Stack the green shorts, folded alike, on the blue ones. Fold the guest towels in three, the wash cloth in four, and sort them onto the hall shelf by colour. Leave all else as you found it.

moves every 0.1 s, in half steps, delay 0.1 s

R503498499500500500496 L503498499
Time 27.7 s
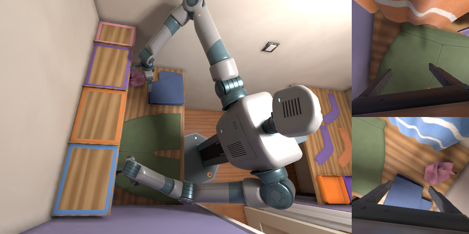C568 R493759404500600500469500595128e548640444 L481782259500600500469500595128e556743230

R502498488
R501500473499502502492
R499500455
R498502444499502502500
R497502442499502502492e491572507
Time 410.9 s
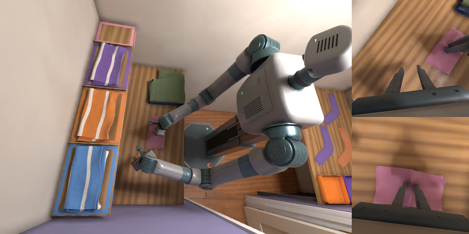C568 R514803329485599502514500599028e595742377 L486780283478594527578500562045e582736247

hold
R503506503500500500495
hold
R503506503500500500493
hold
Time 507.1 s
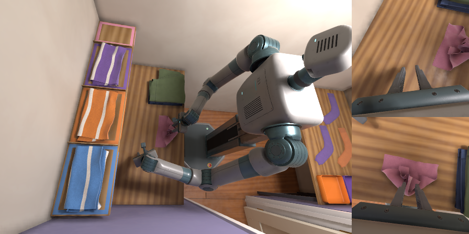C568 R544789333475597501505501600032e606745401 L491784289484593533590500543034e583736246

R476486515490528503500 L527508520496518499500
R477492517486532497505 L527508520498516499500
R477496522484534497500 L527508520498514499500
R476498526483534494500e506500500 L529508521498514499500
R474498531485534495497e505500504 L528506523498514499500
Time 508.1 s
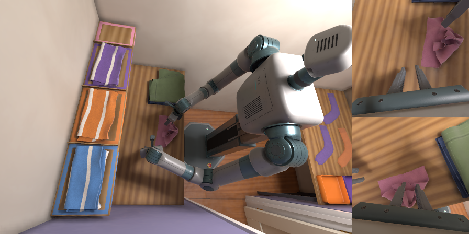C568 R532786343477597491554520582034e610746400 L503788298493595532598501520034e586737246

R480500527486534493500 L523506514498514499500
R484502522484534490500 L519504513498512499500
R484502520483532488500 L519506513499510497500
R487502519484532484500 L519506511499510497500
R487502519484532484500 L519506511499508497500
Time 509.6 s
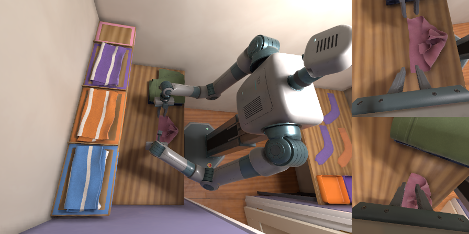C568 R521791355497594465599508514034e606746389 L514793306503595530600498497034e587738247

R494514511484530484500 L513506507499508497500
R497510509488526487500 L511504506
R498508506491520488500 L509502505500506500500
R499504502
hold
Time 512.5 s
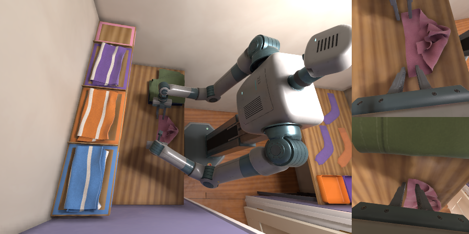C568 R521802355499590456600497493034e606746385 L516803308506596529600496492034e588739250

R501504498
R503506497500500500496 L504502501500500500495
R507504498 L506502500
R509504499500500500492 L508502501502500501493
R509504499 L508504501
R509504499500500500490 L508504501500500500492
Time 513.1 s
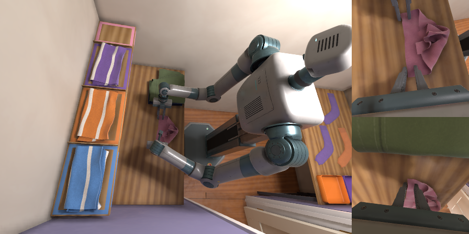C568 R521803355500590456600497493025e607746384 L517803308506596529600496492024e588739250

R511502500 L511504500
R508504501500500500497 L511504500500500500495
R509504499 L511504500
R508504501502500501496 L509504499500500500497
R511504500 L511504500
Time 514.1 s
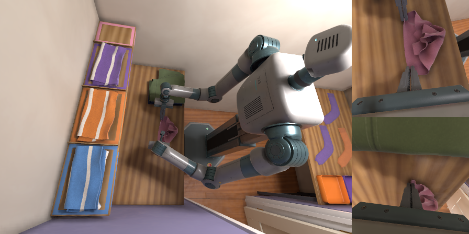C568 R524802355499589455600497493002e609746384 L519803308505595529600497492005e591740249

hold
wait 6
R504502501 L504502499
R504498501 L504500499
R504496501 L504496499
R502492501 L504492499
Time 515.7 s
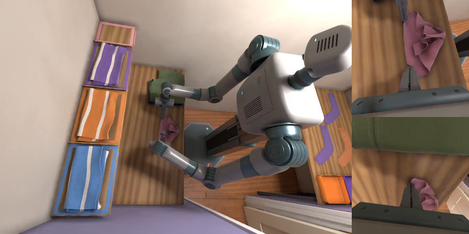C568 R524800355499590456600498493002e610746384 L519801308505595529600497492002e591740248

R482458502500500511500 L490458503500500511500
R478452503502500513500 L487452502500500513500
R478454503500500513500 L485452501500500513500
R474452501500498513500 L483452500500498513500
R474452501499498515500 L480454502500498513500
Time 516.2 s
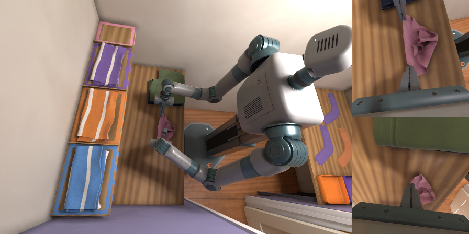C568 R519791355491590457600506493002e609746384 L516791309496596529600506493002e591739246

R473452503501498515500 L478454501500498513500
R473454503501498515500 L477452500500498513500
R471452505499498515500 L475452500500498513500e489498500
R471452505499498515500 L473452499502498513500e489496502
R471452505499498515500 L475454500502498511500e487496502
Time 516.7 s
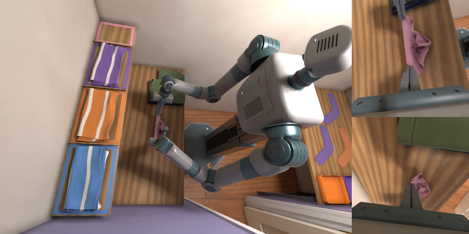C568 R513780356482588456598518494002e607746384 L511781308487595529599516495002e590738245

R471454505501498515500 L474452501500498511500e483494500
R471454505501498515500 L475454500500498513500e481492500
R471454503501498515500 L472452501500500513500e481492500
R471454503499498515500 L473452499500500513500
R473454503499498515500 L472452501500498513500
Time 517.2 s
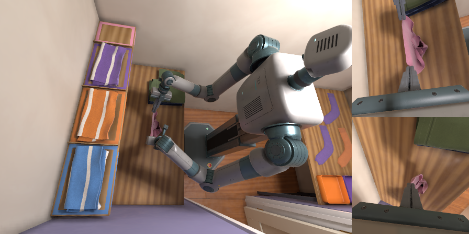C568 R506771356473586456596528496002e603745385 L505771309478593530597524496002e587737245

R471454505499500515500 L474454501500498513500
R471452505501500515500 L473454503500498511500
R469454504502500513500 L471454503500500511500
R470454502502500513500 L470456502500500511500
R468454501502500513500 L470456502500500513500
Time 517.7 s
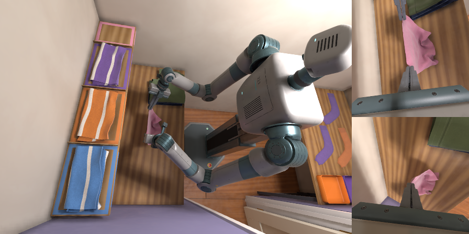C568 R499761357465582456592538497002e599744385 L498761309470591530595532497002e582735245

R468454501502500513500 L468454501500498513500
R468454499500498513500 L470452502500498511500
R470454500500498513500 L470452502500498511500e475490510
R468452501502500513500 L470454502500500511500
R467454503502500513500 L470456502500500513500
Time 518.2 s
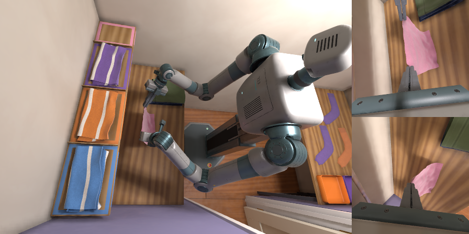C568 R492750356457579456588547498002e593742385 L491751309462588530591540498002e577733246

R468454501502500513500 L468456499500500513500
R470456502500500513500 L468456499500500511500
R474464501500500511500e480492510 L473464499501498509500
R480472502501500509500 L481472500500498506500
R490484503500500506500 L489482500
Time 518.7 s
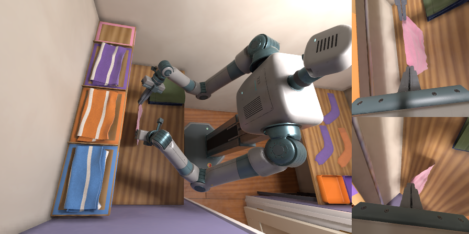C568 R484741357450575456584555498002e587740386 L483742310455584530588548498002e572730246

L497490501499500504500
R501496503
hold
L503500499500500500500
hold
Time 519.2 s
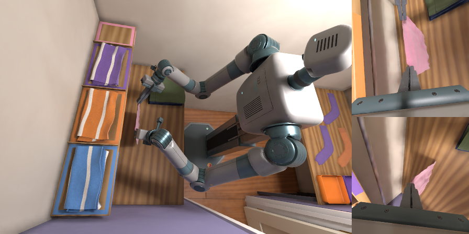C568 R482739357448573456582557498002e587740387 L482740310453583530587550498002e571729246

hold
hold
hold
hold
hold
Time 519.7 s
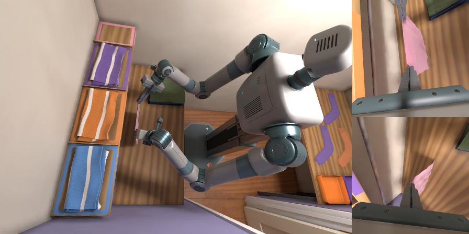C568 R482739357448573456582557498002e587740387 L482740310453583530587550498002e571729246

hold
hold
hold
hold
hold
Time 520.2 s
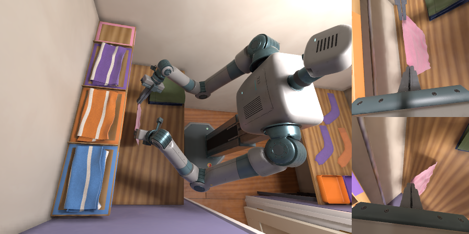C568 R482739357448573456582557498002e587740387 L482740310453583530587550498002e571729246

hold
hold
hold
hold
hold
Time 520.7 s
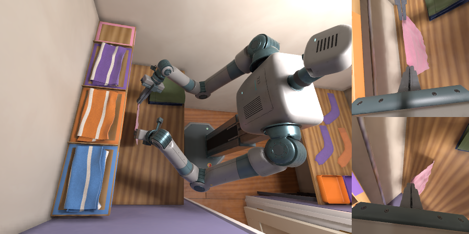C568 R482739357448573456582557498002e587740387 L482740310453583530587550498002e571729246

hold
hold
hold
hold
hold
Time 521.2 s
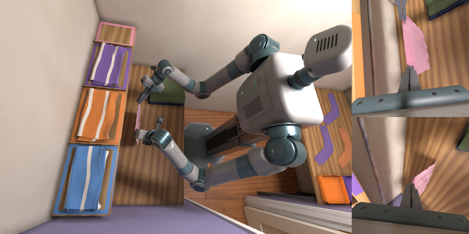C568 R482739357448573456582557498002e587740387 L482740310453583530587550498002e571729246

hold
hold
hold
hold
hold
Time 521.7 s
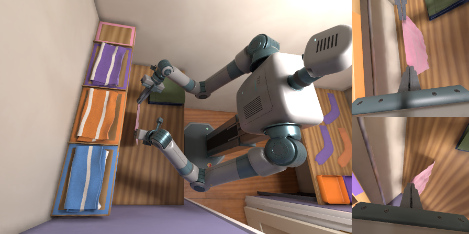C568 R482739357448573456582557498002e587740387 L482740310453583530587550498002e571729246

R509502499 L509502499
R515508499501500498500 L516508497501500498500
R526516499 L527514497499500496500
R534520501501500496500 L533518497
R538524501499500496500 L537520498499500496500
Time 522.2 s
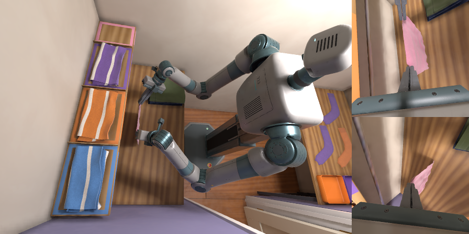C568 R484741356449574456583556498002e589740386 L484741309454584530587549498002e572730246

R540526501499500496500 L539522497499500496500
R539524503499498496500 L539524497500500494500e526514499
R541524504499498496500 L539522497500500494500e526514499
R541522504498500493500 L539522497498500493500e523512500
R543522505498500493500 L539520497498500493500
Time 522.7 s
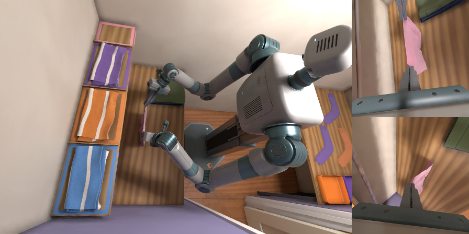C568 R493747356452575455584553499002e596743387 L492747309458585531589545498002e579733244

R544520503498500493500 L544520496498500493500
R544520503498498493500 L544520496498500493500
R544520503499498491500 L544520496496498492500
R544520503499498491500 L542522496496498492500
R542524502497500490500 L541522498496498492500
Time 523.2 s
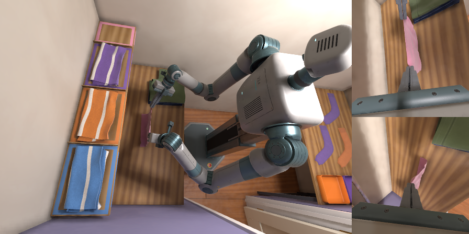C568 R502752356457577453587548499002e604745387 L501752308462588530592540498002e584736243

R539526503497500490500 L539524497496500492500
R537528503497498490500 L539526497497500490500
R537528503497498490500 L537528496497500490500
R537528504497498490500 L537530498497498490500
R537528504497500490500 L537530498497498490500e524510504
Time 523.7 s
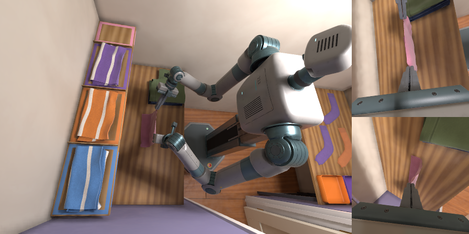C568 R512759356464579450591541498002e610746387 L511759308469591528594533498002e589737242

R535530504497500490500 L537528498496500492500e524510504
R537532504497498490500 L537528498496500492500
R537530504497498490500 L537528498497500490500
R537528504497498490500 L535526497499500491500
R537528503497500490500 L537526498499500491500
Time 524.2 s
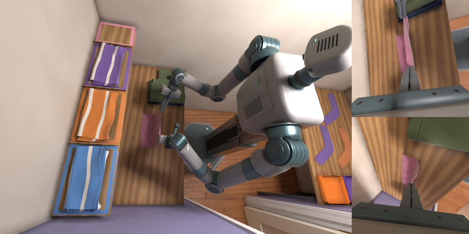C568 R519765357470579447594535498002e617747387 L519765308475593527596527498002e595740243

R539528503497500490500 L537526496497500490500
R539528503497500490500 L539526497497498490500
R539526503497500490500 L539528497497498490500
R537526503497500490500 L539528499497500490500
R535526502497498490500 L537526498496500492500
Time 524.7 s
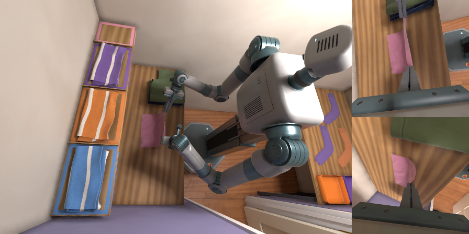C568 R528772357476580445596528498002e623748387 L527772308481595526598520498002e600741242

R529522502499498491500 L530522498496500492500
R523516502498500493500 L524518498
R515510501 L513510498
L507504498499500497500
hold
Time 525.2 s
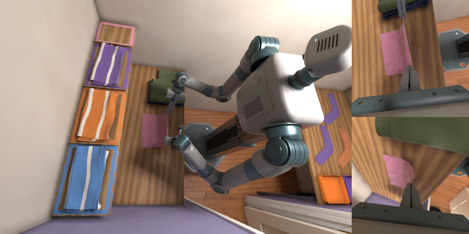C568 R533776356480580443597523498002e627748387 L532776308485596525599516498002e604742242

R501498503
hold
hold
R494496504 L494498498
R484496503503500499500 L485498499
R473496505503500497500 L475498500
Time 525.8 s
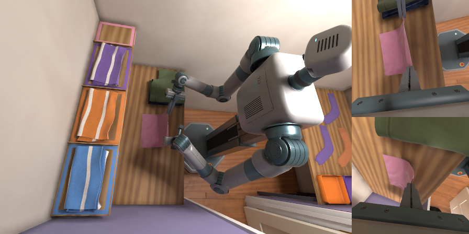C568 R532776356480580443597523498002e627748387 L532776308486596525599515498002e604742242

R464498504502500494500 L466496499e472498513
R458498504503500492500 L463496497
R458498504503500492500 L463498497
R458498504505502493500 L461498497499498497500
R458500504504502495500 L460500499
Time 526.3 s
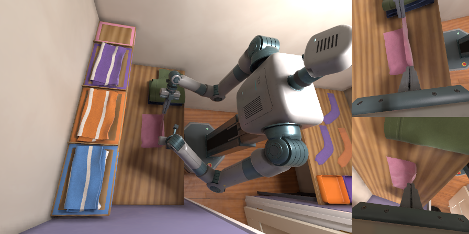C568 R524776357484581444598518499002e617748388 L524776308486596525599515498002e598741244

R458504504505502493500 L460502499501500498500
R458508504505500493500 L460506499501500498500
R458510504505500493500 L461510497501500496500
R460510505505502493500 L463512497
R462512506505502493500 L463514496501500496500
